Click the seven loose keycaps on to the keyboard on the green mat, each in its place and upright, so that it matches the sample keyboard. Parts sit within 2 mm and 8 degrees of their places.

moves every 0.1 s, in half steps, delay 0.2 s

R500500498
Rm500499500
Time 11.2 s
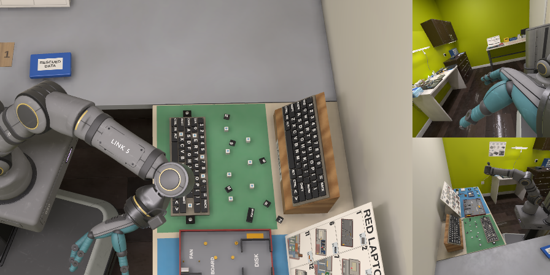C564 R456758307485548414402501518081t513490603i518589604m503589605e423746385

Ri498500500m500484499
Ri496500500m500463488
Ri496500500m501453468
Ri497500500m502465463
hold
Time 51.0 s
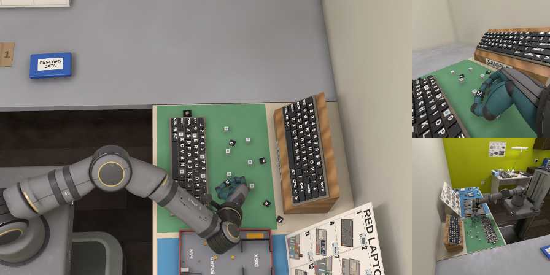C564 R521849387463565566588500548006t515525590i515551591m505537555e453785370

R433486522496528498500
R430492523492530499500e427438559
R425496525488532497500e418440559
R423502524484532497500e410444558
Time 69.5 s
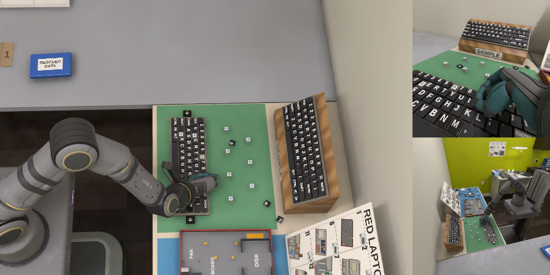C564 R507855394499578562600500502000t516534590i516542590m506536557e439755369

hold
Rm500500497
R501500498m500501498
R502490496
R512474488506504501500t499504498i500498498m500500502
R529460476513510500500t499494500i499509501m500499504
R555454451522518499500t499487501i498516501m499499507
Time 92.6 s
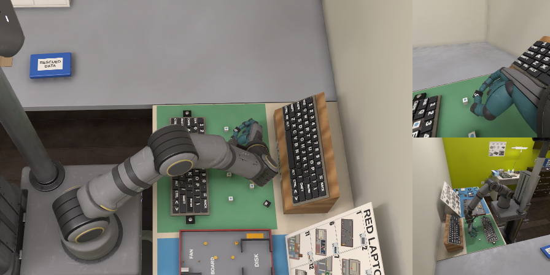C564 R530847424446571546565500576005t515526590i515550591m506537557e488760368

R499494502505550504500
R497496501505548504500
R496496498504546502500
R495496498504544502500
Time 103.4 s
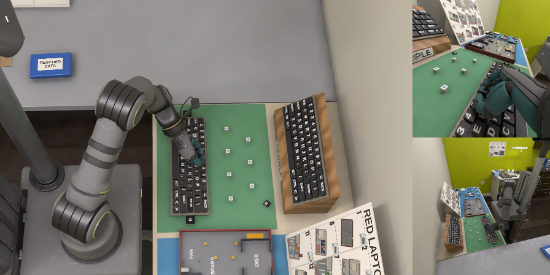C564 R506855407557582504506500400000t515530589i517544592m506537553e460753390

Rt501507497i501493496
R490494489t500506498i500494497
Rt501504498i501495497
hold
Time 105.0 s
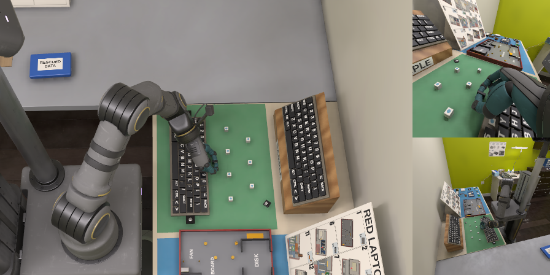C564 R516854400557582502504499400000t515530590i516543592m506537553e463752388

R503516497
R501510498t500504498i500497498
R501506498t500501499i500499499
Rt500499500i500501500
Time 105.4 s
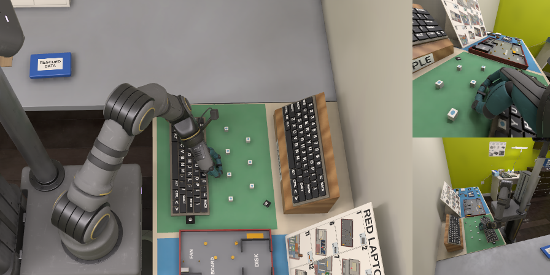C564 R518857400557582502504499400000t515530590i516543592m506537553e465755389

Rt500498500i500501500
Rt500498500i500502500
Rt500497500i500503500
Rt500493501i499510500m500499504
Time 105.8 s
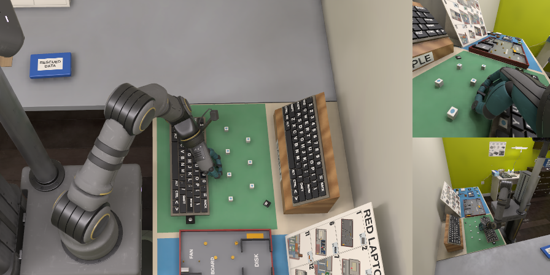C564 R518858400557582502504499400000t515529590i516544592m506537553e465756390

Rt499490500i498514500m500500505
Rt499493500i498511500m500500505
Rt500498500m500500505
Rm500500504
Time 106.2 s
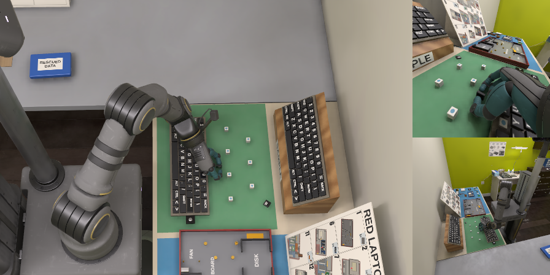C564 R518858400557582502504499400010t514522591i515553592m506537556e465756390

Rm500500503
hold
hold
Rm500500501
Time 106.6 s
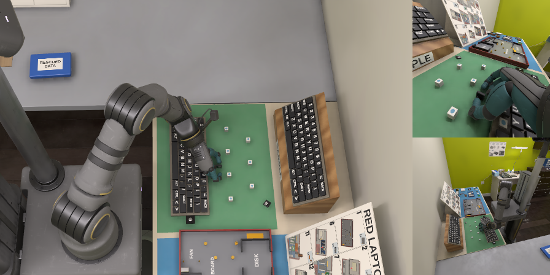C564 R518858400557582502504499400015t514520591i514559592m506537562e465756390

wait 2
R500494504
R500492509502500501500
R500490515
R501492518
R500494520
R499496517
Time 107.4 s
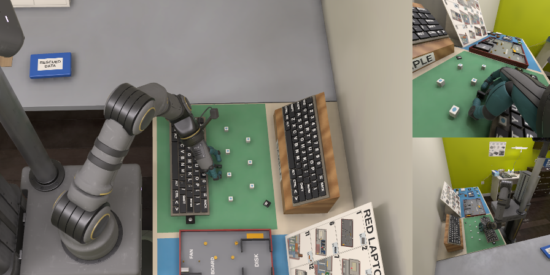C564 R518857401557582502504500400015t514520591i514559592m506537562e465755390

R500498515
R500500513
R500500513
R500498513
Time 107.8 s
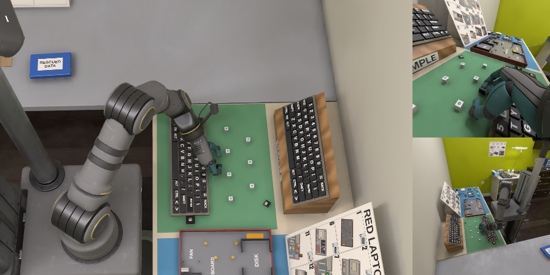C564 R518857404557582502504500400015t514520591i514559592m506537562e465756390

R499494511
R498488505501500498500
R482480501
R463476494500500496500
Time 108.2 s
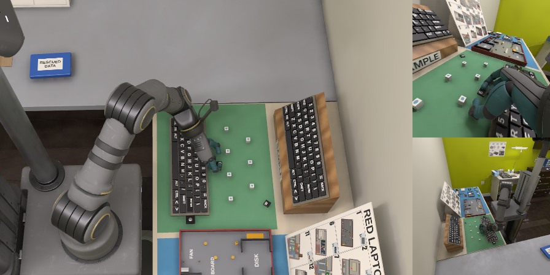C564 R518857406557582502504500400015t514520591i514559592m506537562e465757391

R448478489501500494500
R444482488501500494500e464476497
R458488492
R475494493
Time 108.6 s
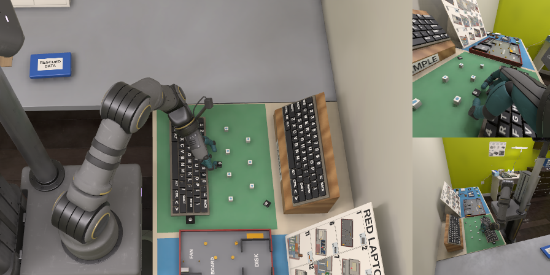C564 R514854406559581503504500400015t514520591i514559592m506537562e463754390

R491498496
hold
hold
R520508494498506499500t500501500i500499500
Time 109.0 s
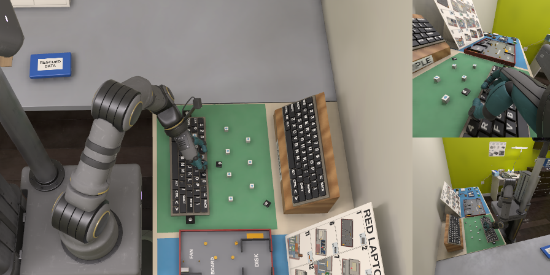C564 R508852405560580503504501400015t514520591i514559592m506537562e459752390

R538516489498512499500t500503499i501497499m500500499
R552524486498516499500t500502500i500498500m499500500
R553528485500516500500t500503499i501497499
R543528489500512500500t499500500i499500500
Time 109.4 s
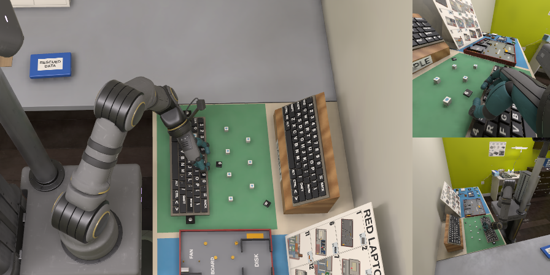C564 R511854404561580500500500400013t514522590i514557591m506537562e460753390

R528524491t500499500
R516518494500504500500i500501500
R508514497
R503508497
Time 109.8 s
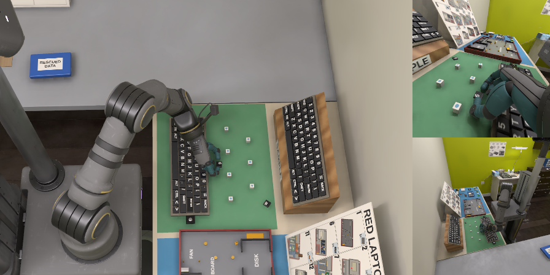C564 R518858402560580496494499400012t514522590i514557591m505537562e466759392

hold
hold
Rt500504501i500496501
hold
Ri500495500
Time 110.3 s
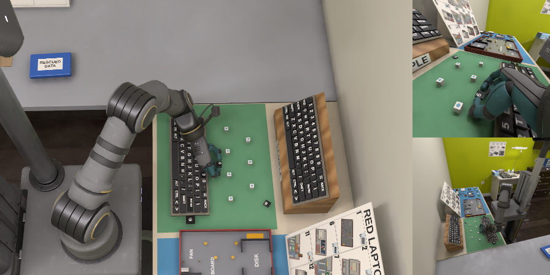C564 R518859402561579496493499400012t515522590i515557591m505537562e466759393

Rt499503500i500495500
Ri500495500
Rt499499500i499500500
Rt499501499i500497499
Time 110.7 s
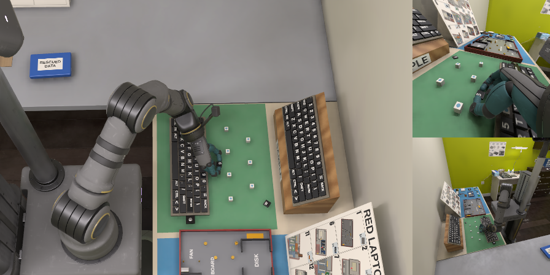C564 R518859402561579495493499400006t515526591i515552592m505537562e466759393

Rt500505497i501494497m501500497
R501500498t500507496i502492496
R501496498t500507497
R501488498t500509496i501491496m500500497
R501478498t500506498i500494498
R501470498t500503499i500496499m500500497
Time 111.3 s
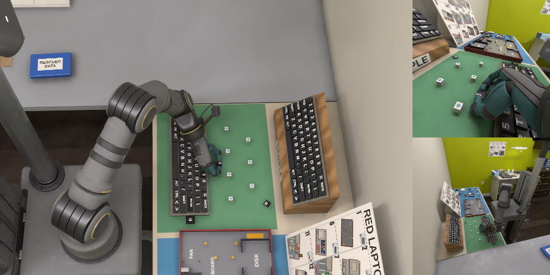C564 R518859402560580495493499400005t515526590i516551591m506537559e466759393

R501466498m500500497
R501470498
Rm500500498
hold
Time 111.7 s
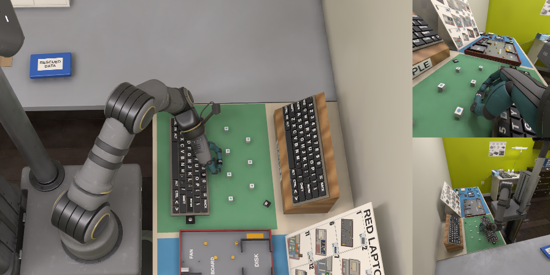C564 R518855402560580496493499400005t515526590i515551592m506537555e465757391

hold
hold
R495488502502498496500m500501500
R487478505501496494500t500502499i500497498
R468472512501492494500i500498499m500500501
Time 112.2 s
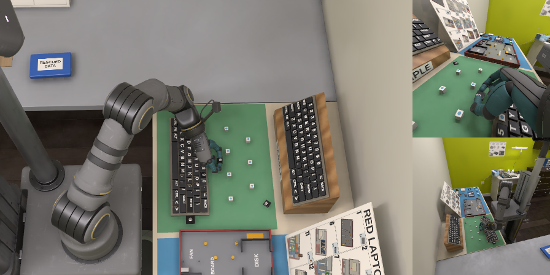C564 R518853402560580495493499400006t515526590i515550592m506537554e465755390

R451474515502488496500m500500502
R445486519500486504500
R450498519499486511500m500500502
R463512514500490513500
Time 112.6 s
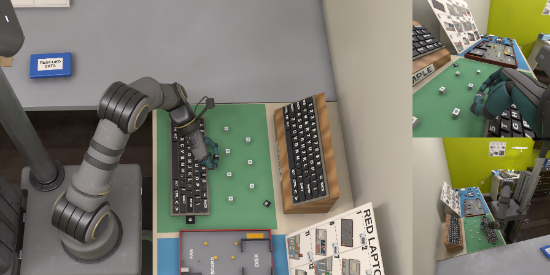C564 R514849404563578498497500400006t515525590i515551592m506537555e462753389

R476518509501494512500
R488516503
R494508499500498504500
hold
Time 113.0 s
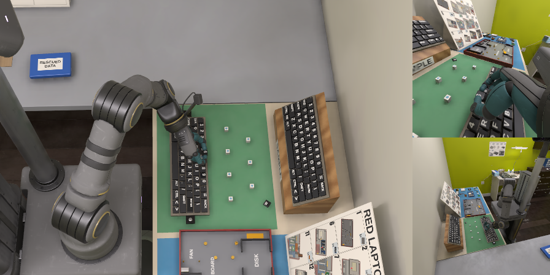C564 R507850407559581502503500400006t515525590i515551592m506537557e460751389

hold
R501500498
hold
R501502498t501502500
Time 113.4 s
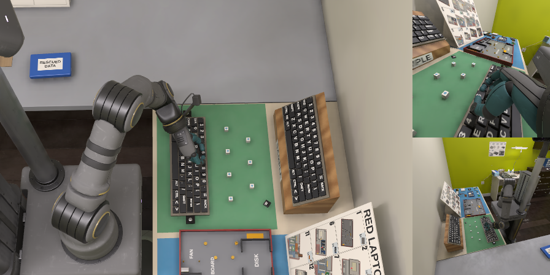C564 R506851407557582503504500400006t515525590i515551592m506537557e460751389

R501510498500502500500t501503499i501497498
R501518498499504502500i501496498m500500499
R501520498t501505498m500500498
R501518498500504500500
R501514498i500496498m500500498
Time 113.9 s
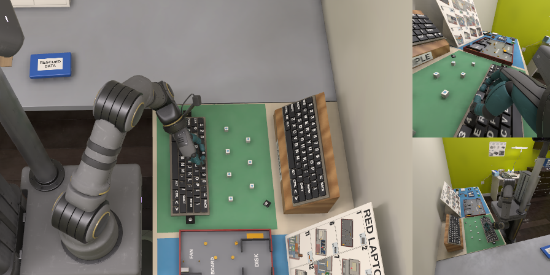C564 R506853407557582502503500400006t516525590i515550591m506537557e460752390

R500510500t500503499i500497499
R502506501500500500500t500501500i500499500m500500501
Rt500499500i500501500m500500501
Rt500498500i500502500
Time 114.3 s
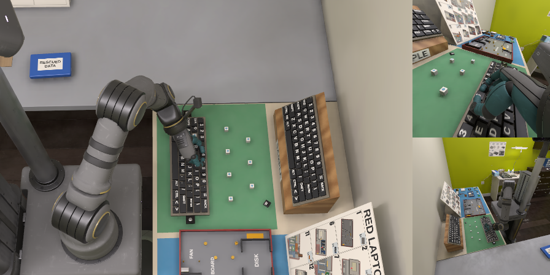C564 R506855407557582501501500400006t516525591i515550591m506537554e461754391

Rt500497500i500503500
Rt500497500i500503500
Rt499496500i499504500
Ri499504501
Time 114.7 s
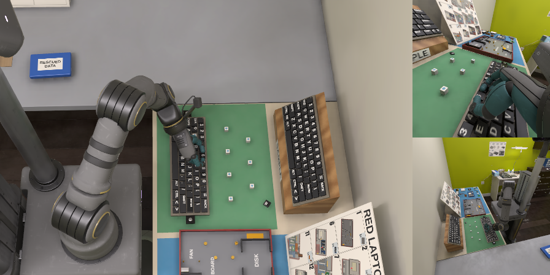C564 R506855407557582501502500400008t516524590i515551591m506537555e461754391

hold
R502500496t499498501
R500498496
R499494497
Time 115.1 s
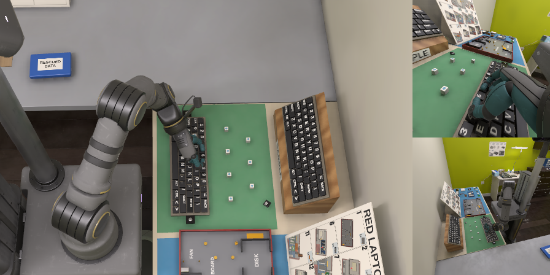C564 R507855407557582501502500400012t516521590i515554591m506537555e461754391

R499490497i500502501
hold
Rt500502500m500500503
Rm500500505
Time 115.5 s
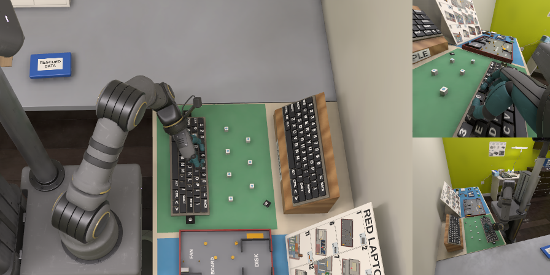C564 R506855407557582501502500400014t515520591i515556592m506537555e461754391

Rt499503500i500497500m500499507
Rt499505500i500495500
Ri500495500
Ri500495500
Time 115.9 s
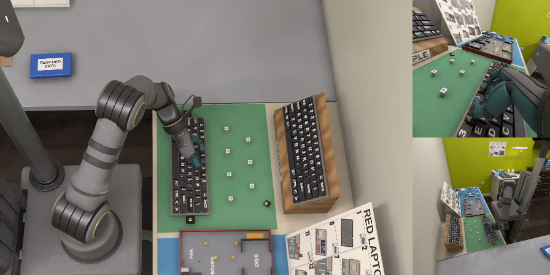C564 R506854407557582501502500400011t515522591i515555592m506536561e461754390

Rt501502500i501495500
Rt501502500i501495500
Rt500503500i501495500
Ri501495500
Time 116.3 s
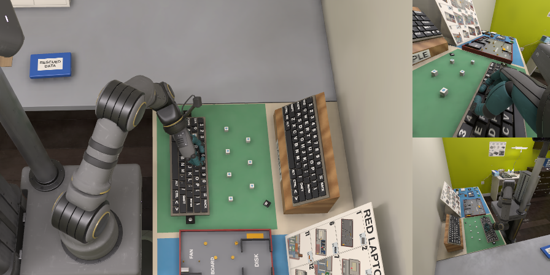C564 R506854407557582501502500400003t515527591i516548592m506536562e461754390

Rt499504499i500495499
Rt500504499
Rt500505500
R501502498t500504500
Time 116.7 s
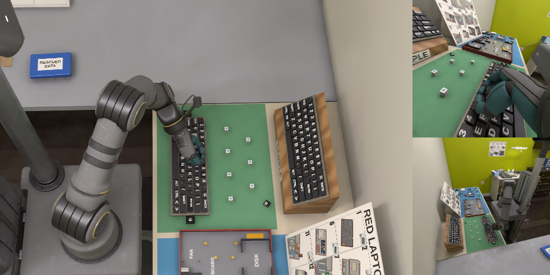C564 R506854407557582501502500400000t514530591i516543592m506536563e461754390

R501506498t500504500
R501508498t500500499
R501510498t501503498i501496498m500500499
R501512498t501506496i501493496m500500497
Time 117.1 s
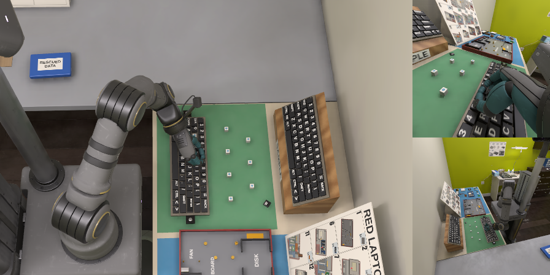C564 R506855407557582501502500400000t514533591i516543592m506536563e461754391

R500512500t501509495i502491494
Rm500500497
R501508498m500500497
hold
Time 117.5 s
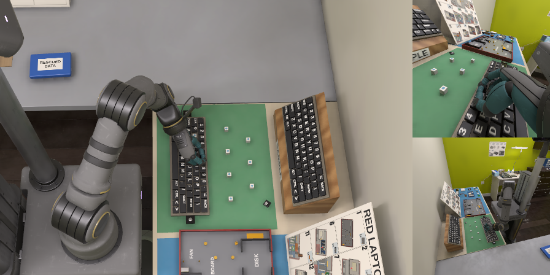C564 R506856407557582501502500400000t516534589i518541591m506536560e461755391

Rm500500497
hold
Rm500500497
hold
R499500497
R502490496500500500500t501508497m500501499
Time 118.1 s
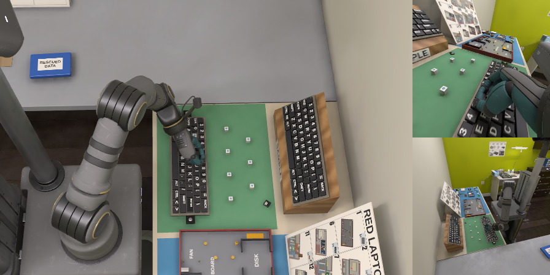C564 R506856407557582501502500400000t515534589i516541591m506536555e461755391

R511474490501506494500t500503499i500498498m500500501e490488493
R526458481500512487500t500494501i499509500m500500502
R552452462498526475500t500487502i498516501m500500505
R578458445496538465500t500487502i498515501
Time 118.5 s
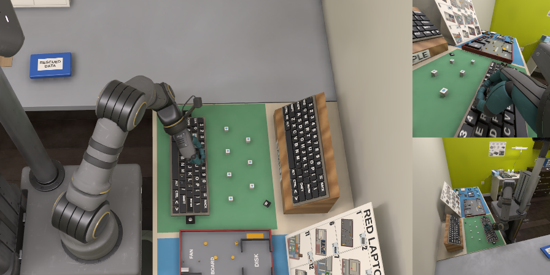C564 R508853406559581500499500400000t514533589i516544591m506536555e460753390

R596468434494548464500t500490502m499500505
R608480426493552468500t500496500m499500504
R613492422495554478500
R613504420497554488500
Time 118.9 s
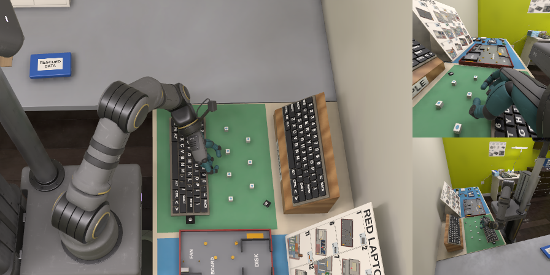C564 R521847397570569483477500403014t515520591i514558592m505536561e464756391

R606514427499550497500
R591524436503544503500
R568534452504532506500
R544536467505520504500
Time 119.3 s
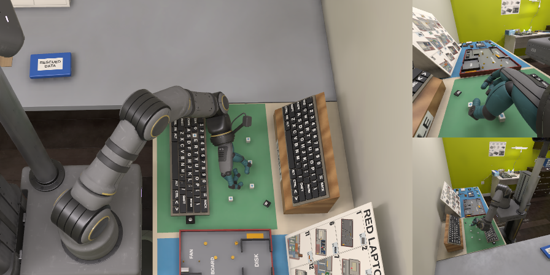C564 R536848386567566465453500412015t514520591i514559592m505536562e473762390

R524528482503510503500
R510516492
hold
hold
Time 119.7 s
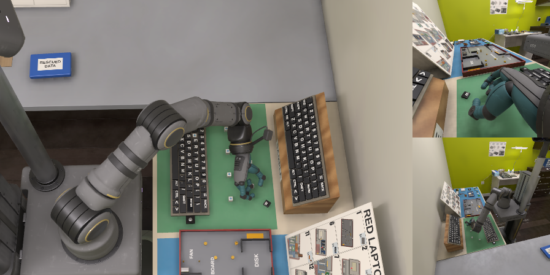C564 R543853381560568458443500418015t514520591i514559592m505536562e481771388

hold
R514506484
R527514470
R535520461501498498500
R535524461
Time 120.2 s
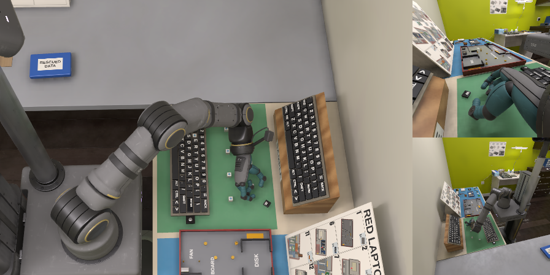C564 R544854380560568458443500418015t514520591i514559592m505536562e482772388

R529522469
R521520479e507516499
R512516488
R505512494
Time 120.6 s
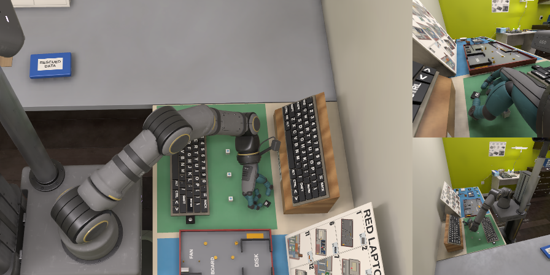C564 R549857375561568459444500417015t514520591i514559592m505536562e485774386

hold
hold
hold
Rt500505500i500496501
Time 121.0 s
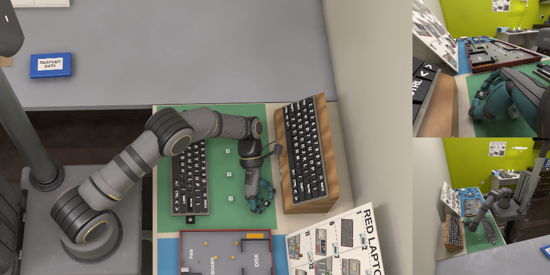C564 R550859374561568459444500417015t515520591i514558591m505536562e485776387

hold
R501504498502500501500i501495501
Rt500503500i501495500
Ri500495500
Ri500495500
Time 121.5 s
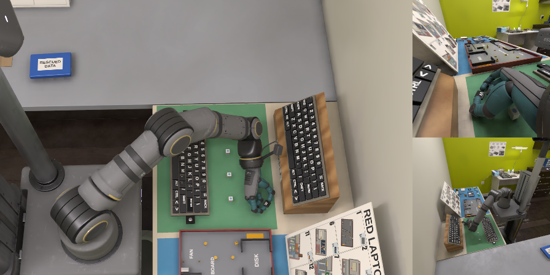C564 R550859374561568459444500417008t515524591i515554592m505536562e485776387

Rt499499500i499500500
Rt499501498i500497498
R500502500t500505497i501494497m501500497
R500496500t500508496i501492496
R500488500
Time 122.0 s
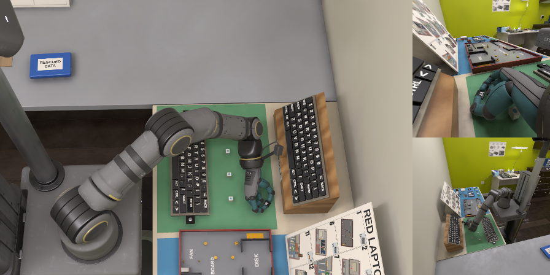C564 R550859374561568459444501417006t515525590i515551591m505536562e485776387

R501478498t500509497i501491497m500500497
R501470498t500506498i501494498
R501466498t501503499i501496499m500500497
R499470497m500500497
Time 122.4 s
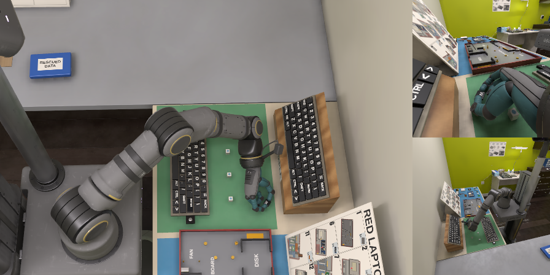C564 R550857374561568459444501417005t515526590i515551592m506537558e485775386

hold
hold
Rt500504498m500501499
hold
